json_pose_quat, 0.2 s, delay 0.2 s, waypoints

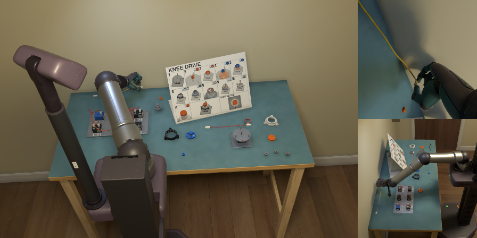R 778 55 61, 10 -67 -74, 99 8 7, 2, tips 18 34 106, 19 57 108, 7 45 62, -10 43 56, -22 42 51. Base. Camera -791 -227 1429, 69 4 -72, -1 -100 -7
{"arm": {"position": [0.778, 0.055, 0.061], "rotation": [0.285, 0.642, 0.676, -0.223], "gripper": 0.002, "thumb": [0.018, 0.034, 0.106], "index": [0.019, 0.057, 0.108], "middle": [0.007, 0.045, 0.062], "ring": [-0.010, 0.043, 0.056], "little": [-0.022, 0.042, 0.051]}, "base": [0.000, 0.000, 0.000]}

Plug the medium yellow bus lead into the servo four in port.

{"arm": {"position": [0.780, 0.082, 0.163], "rotation": [0.233, 0.589, 0.760, -0.143], "gripper": 0.000, "thumb": [0.018, 0.039, 0.103], "index": [0.020, 0.049, 0.104]}}
